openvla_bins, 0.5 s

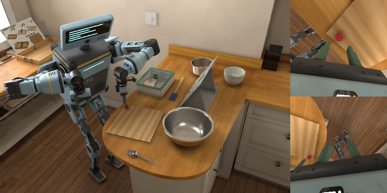R -360 68 1490, 6 80 59, -98 17 -14, 46. L -142 20 1711, 6 81 59, 19 57 -80, 50. Base. Camera 1107, -6 -81 -59

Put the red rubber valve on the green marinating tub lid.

128 128 128 128 128 128 107 135 150 146 129 127 129 108 128 128 128
